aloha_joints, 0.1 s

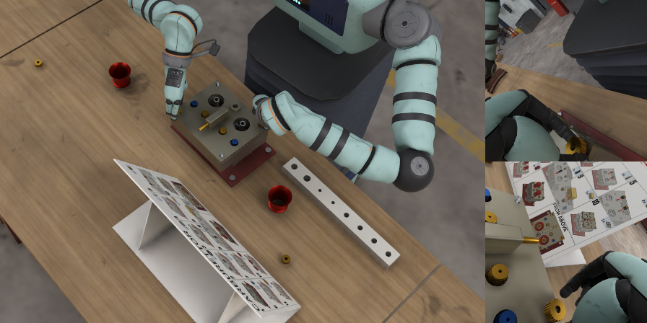R joints 50 44 -36 126 77 -107 75, 461 -99 923, 0 0 -100, 89 46 0, 20, tips 12 16 104, 13 62 105, 5 36 62. L joints 61 51 -49 120 126 -90 -17, 353 69 920, 0 0 -100, 46 89 0, 7, tips 13 -25 104, 14 -51 105, 5 -38 53. Torso joints 220. Base. Camera 1057 512 2143, -42 -29 -86, -65 76 6
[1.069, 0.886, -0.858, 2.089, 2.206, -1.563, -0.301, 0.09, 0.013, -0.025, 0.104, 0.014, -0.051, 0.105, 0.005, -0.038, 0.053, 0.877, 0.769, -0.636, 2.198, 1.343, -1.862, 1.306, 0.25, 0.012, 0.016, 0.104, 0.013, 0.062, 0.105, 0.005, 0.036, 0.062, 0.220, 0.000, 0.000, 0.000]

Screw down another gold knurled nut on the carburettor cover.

[1.083, 0.871, -0.867, 2.065, 2.246, -1.596, -0.348, 0.00, 0.009, -0.040, 0.099, 0.015, -0.036, 0.099, 0.005, -0.038, 0.053, 0.876, 0.769, -0.636, 2.197, 1.343, -1.861, 1.305, 0.26, 0.013, 0.016, 0.104, 0.013, 0.062, 0.105, 0.005, 0.037, 0.062, 0.220, 0.000, 0.000, 0.000]
